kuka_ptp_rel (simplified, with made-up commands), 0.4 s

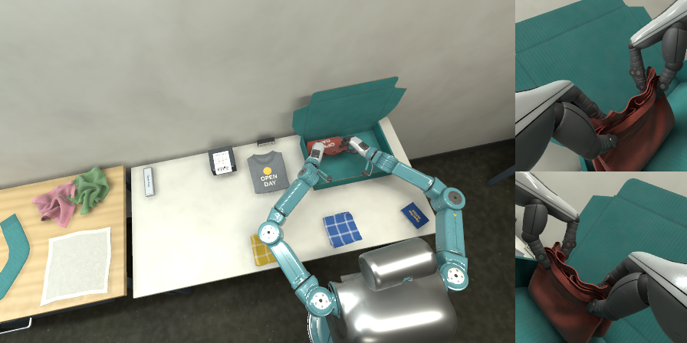R joints 111 29 -80 81 51 -33 46, 786 -47 113, 45 38 -81, 75 32 57, 3, tips 15 33 126, 21 52 126, 4 51 127. L joints 108 29 -75 81 47 -37 47, 790 55 115, 47 -36 -81, -77 29 -57, 5, tips 17 -25 123, 21 -45 124, 4 -45 124. Torso joints 75. Base. Camera 155 403 1344, 43 -3 -90, -17 -98 -5

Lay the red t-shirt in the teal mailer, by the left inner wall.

R: PTP_REL {A1 -0.69, A2 2.55, A3 -1.52, A4 6.68, A5 -2.62, A6 -3.87, A7 5.01}
R: GRIP(0.0)
L: PTP_REL {A1 -1.33, A2 2.30, A3 -1.00, A4 6.58, A5 -2.21, A6 -4.03, A7 4.50}
L: GRIP(0.0)
